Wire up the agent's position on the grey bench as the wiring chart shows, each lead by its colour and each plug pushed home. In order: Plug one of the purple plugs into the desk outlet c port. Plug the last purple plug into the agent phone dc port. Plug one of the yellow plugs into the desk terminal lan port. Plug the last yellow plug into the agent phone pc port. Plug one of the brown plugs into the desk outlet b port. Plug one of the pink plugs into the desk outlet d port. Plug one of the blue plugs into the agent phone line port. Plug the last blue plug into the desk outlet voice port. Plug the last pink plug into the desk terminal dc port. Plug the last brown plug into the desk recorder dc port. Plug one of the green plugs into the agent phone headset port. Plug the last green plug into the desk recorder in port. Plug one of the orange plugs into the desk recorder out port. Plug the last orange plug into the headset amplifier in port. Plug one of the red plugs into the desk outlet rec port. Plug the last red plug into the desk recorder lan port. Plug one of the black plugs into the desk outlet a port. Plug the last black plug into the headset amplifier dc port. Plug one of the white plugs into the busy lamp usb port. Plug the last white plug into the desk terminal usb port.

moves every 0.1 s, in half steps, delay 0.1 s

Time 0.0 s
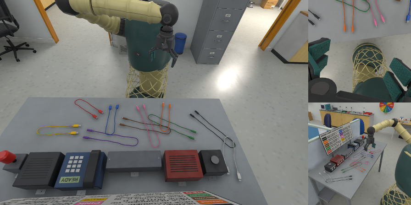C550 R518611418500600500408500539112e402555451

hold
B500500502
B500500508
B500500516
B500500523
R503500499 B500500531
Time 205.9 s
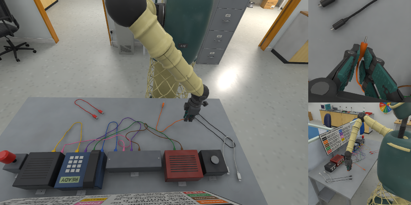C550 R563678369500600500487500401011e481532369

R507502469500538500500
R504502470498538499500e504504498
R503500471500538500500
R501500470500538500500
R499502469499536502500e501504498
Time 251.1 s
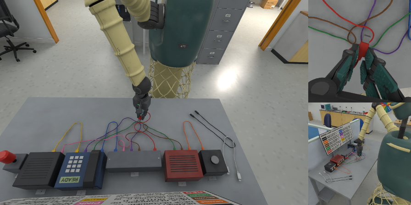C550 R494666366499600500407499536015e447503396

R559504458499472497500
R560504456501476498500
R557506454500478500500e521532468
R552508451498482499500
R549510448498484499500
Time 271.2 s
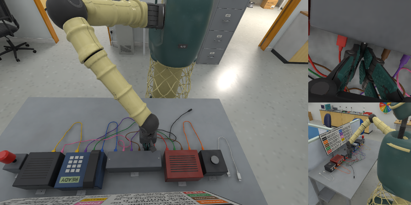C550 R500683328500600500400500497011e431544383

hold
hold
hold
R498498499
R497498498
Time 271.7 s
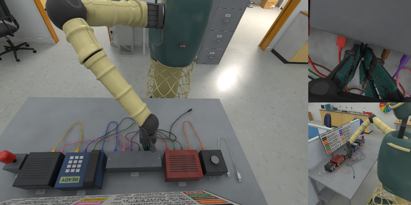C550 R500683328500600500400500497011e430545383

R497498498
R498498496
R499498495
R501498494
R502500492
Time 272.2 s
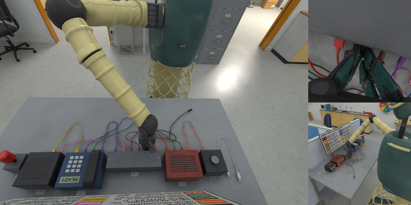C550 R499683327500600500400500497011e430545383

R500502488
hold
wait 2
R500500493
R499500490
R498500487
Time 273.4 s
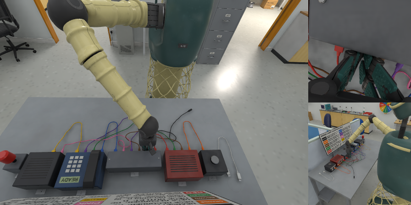C550 R500683325500600501400500497011e431546382

hold
R500500493497500501500
R498500499497500501515
R498500499497500501512
R497500501
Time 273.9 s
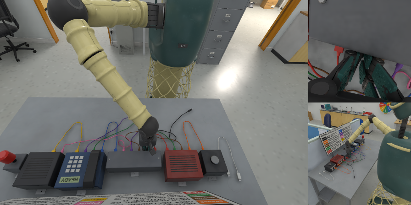C550 R499683325500600501400500497022e431545382

hold
hold
hold
hold
R501482505e490494508
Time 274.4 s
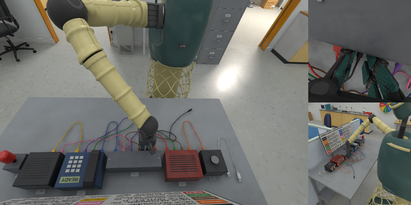C550 R499683325500600500400500497023e431545383

R502464513500498500500
R508454526500486500500
R515454539500474500504
R520456542500466500500e484474519
R522462541502462501500
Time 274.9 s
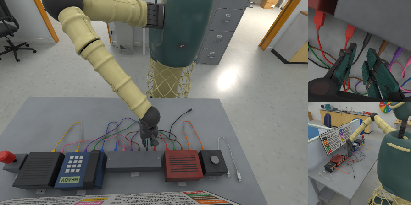C550 R502672332500600499402500480027e427538388

R525472540502462501497
R531480541500462500500e499488506
R539488544501462498500
R544496544503462499500
R547502542502462501500
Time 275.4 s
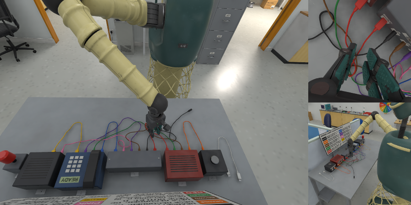C550 R511667344500600500416500446024e428534388

R550508541500462500500e526502483
R552510542500462500500
R551510544500462500504
R554508543500462500500e533504480
R555508544501462498500
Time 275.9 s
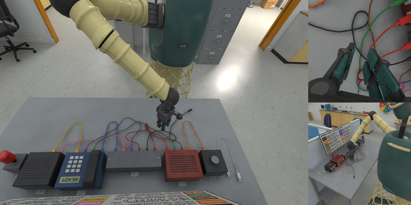C550 R525669355500600500440500420028e437534383

R554508543501462498500
R552510542500462500500
R550508541500462500500e540506479
R550506541500462500500
R549508543501462498503
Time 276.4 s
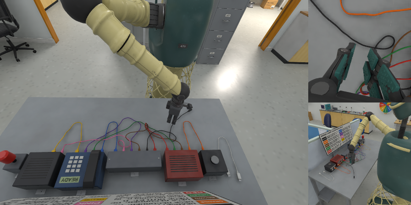C550 R539672367500600500473500404028e449535377

R553510545501462498500e550508478
R554508543500462500500
R554506543500462500496e553506480
R553508545500462500500
R553508545500462500500
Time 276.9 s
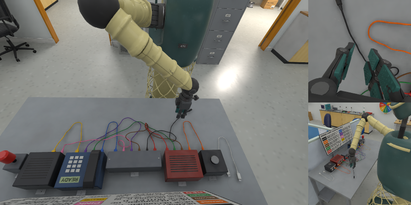C550 R553674379500600500509500400027e464536372

R554508543500462500500e557510482
R555510541501462498500
R553510545501462498500
R551508544500462500500
R544514540500466500500e555514488
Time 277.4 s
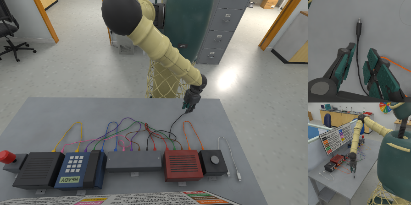C550 R567677391500600500544500410028e482538368

R535522532500474500500
R516528516501486498500
R503528506501494498500
R499516502
R500504500
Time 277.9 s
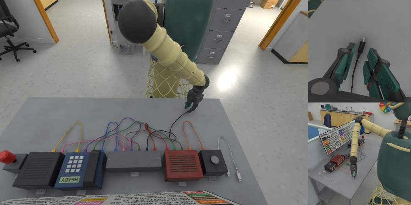C550 R571683395500600500555500417028e489543365

hold
R500500500
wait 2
R500508500
R498516499e500516496
R499522497
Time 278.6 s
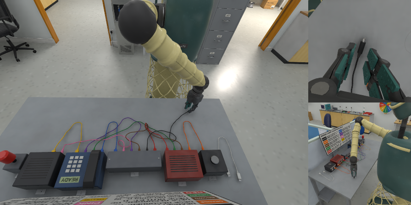C550 R571684395500600500555500417028e489544365

R501526498
R500522500
R500514500
R498506499
hold
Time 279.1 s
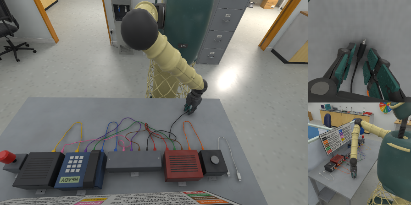C550 R571689395500600500555500417028e490548364

R500502500500500500472
hold
hold
hold
hold
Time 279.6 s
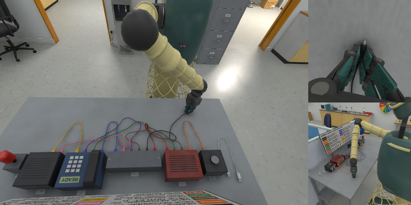C550 R571689394500600500555500417011e490548364

hold
R501484498500504500500e492494502
R503468495500510500500
R507452488500520500500
R514444480500530500500e484466512
R516448472500534500500
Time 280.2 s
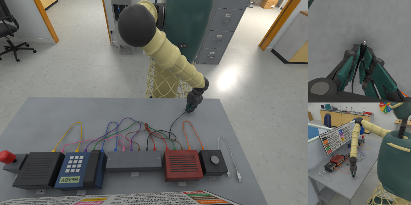C550 R572681392501600500545500411011e487542366

R515458470502538501500
R517464471502538501500e494482506
R520466474500538500500
R518470473500538500500e500488504
R516478472499538502500
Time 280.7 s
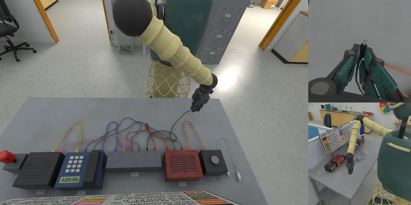C550 R577671385500600500512500401011e485537368

R515486470500538500500e502496501
R515490470500538500500
R511492465498538499500e500502500
R510494464498538499500
R511500462500538500500
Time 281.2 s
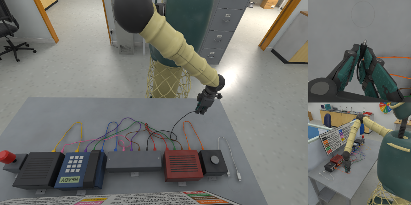C550 R581667376500600500475500403011e486536368

R512502463500538500500e510504499
R512502463500538500500
R511500462500538500500e508504498
R510500464498538499500
R510504464497538501500e511506497
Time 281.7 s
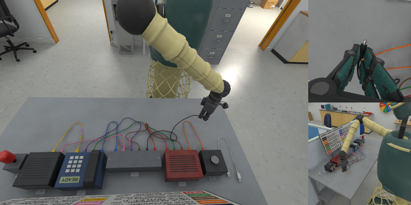C550 R584667366500600501442501418011e488537367

R510508464499538502500
R511512462500538500500
R510516459498538499500
R506518457500538500500e510518494
R506520457500538500500
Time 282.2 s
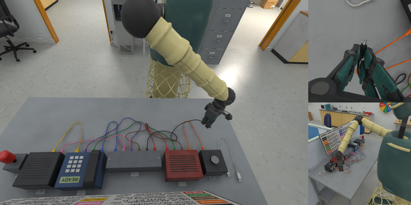C550 R586671355500600500417500444011e492540366

R506520457498538499500
R506520457498538499500e515516495
R506520457500538500500
R504524454500538500500
R501528450498536499500e513526494
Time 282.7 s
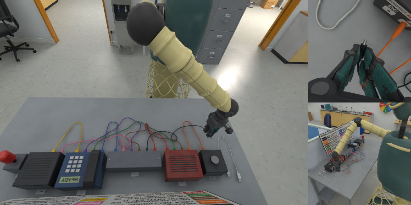C550 R588676343500600501402500478011e496545364

R499530451498528499500
R496528456500518500500
R498518464500510500500
R503506471e502516497
R502500485
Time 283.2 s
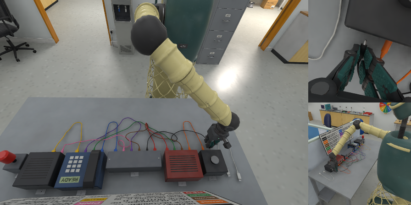C550 R588683331500600501400500497011e498552363

R500500496
hold
hold
hold
R501498498
R502498497
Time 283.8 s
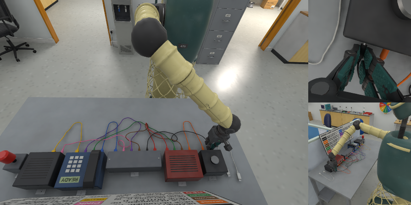C550 R588683330500600500400500497011e498553363

R503498495
R501498494
R500500496
R499500495
R501498494
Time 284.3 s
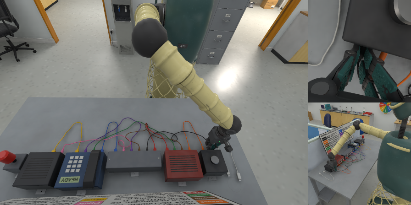C550 R588683329500600501400500497011e498553363

hold
hold
hold
R501500494
R503500490
R503500488
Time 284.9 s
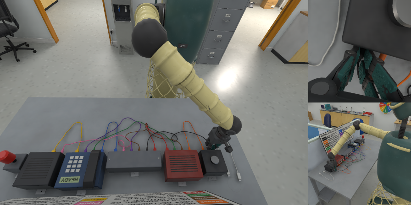C550 R588683328500600501400500497011e498554363

R503500488
R504500486
R504500486
R503500488
R502500485
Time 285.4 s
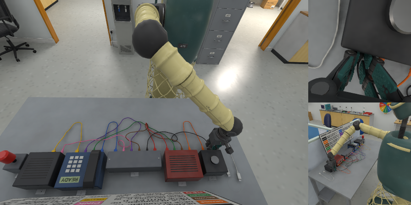C550 R588683327500600501400500497011e499554363

hold
hold
R502500492
R503500499496500500514e496498500
R502500501497500498512
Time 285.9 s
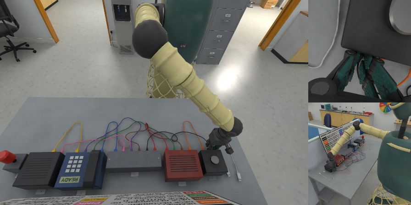C550 R588683327499600501400499497013e498554363

hold
hold
hold
hold
R501486505
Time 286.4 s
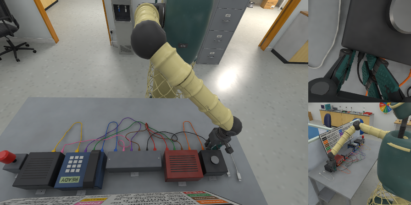C550 R588683327501600500400501497023e497554362

R504470509
R517460510499500502504
R533462510501502503503
R550470506502504501500
R558476497500506500500e538502502
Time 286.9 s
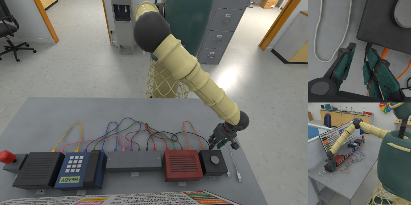C550 R595674329500600500400500499026e502548364

R560484484500506500500
R558490472500504500500
R552496459500504500505
R545500450500506500503e540536498
R540502447498506499500
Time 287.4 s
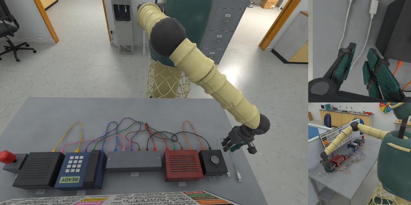C550 R610672320499600501400499504031e515555364

R538504446498504499500
R536506442498504499500
R531510444498504499500e540546503
R521514440
R511522442498502499500
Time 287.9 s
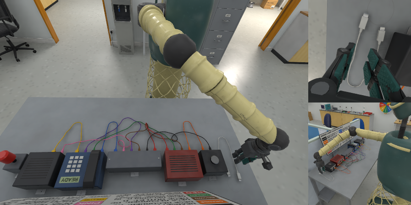C550 R618674305500600501400500507029e527567364

R508528451
R504534465
R503534483
R500528496e504526500
R499518502
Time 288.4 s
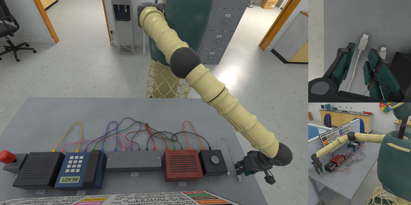C550 R620682297500600501400500508029e533578366

hold
hold
hold
hold
hold
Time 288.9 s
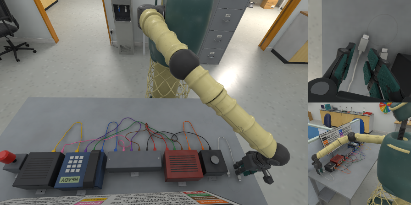C550 R620683297500600500400500508029e532578366

hold
R499500502
hold
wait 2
R500506500
R501512503500502500500
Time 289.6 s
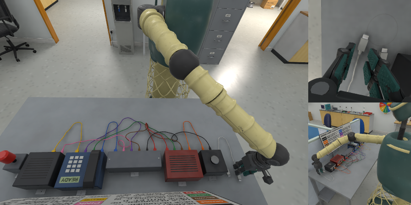C550 R619683297500600500400500508029e532578365

R500522504
R501524503
R501522503
R500514500
R500508500
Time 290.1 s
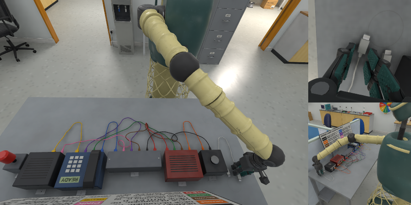C550 R619689298500600500400500509029e533582366

hold
R499500502500500500471
hold
hold
hold
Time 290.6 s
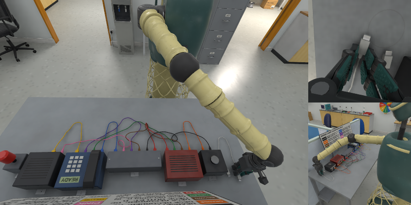C550 R619689298500600500400500509015e533582366

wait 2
R502494501
R501486503
R500472504
R498458508500498500500
R498444515
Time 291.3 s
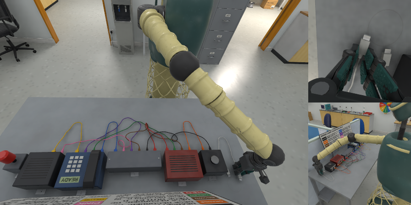C550 R619685298500600500400500509015e532576365

R499434525
R503428539
R505426551e474426501
R504430560502502501500
R504434565
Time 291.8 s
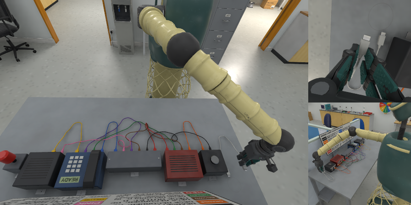C550 R620667308500600499400500508015e526556366

R506438566e479436508
R505436563502502501500
R499432562
R497432561e478438515
R498430559503502499500
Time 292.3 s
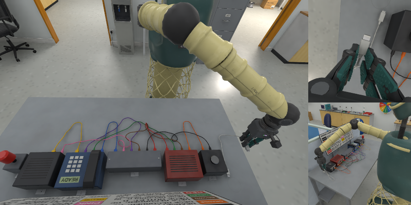C550 R620649325500600499400500510015e520538369

R498430559503504499500
R496428558502504501500e481440521
R494428557502504501500
R493426552502504501500e477444524
R491420543502504501500
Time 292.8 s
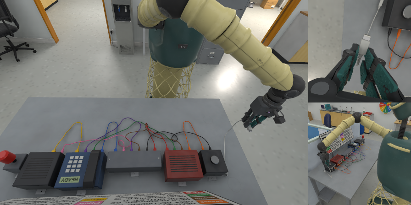C550 R619630341500600499401501513015e514521376

R495414536502504501500e479448525
R501408531502504501500
R497408526502506501500e480454526
R494406522502506501500
R493408517500506500500e480458526
